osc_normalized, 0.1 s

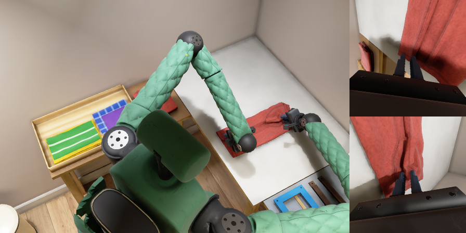R 863 -49 50, 24 66 -72, 12 71 69, 14. L 590 106 41, 24 64 -73, -26 -68 -68, 14. Base. Camera -273 -394 1620, 41 41 -82, 67 -74 -4

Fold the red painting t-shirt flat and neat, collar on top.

[-0.014, -0.034, 0.033, 0.000, 0.000, 0.000, 0.74, -0.010, -0.030, 0.031, 0.000, 0.000, 0.000, 0.75, 0.000, 0.000, 0.000]
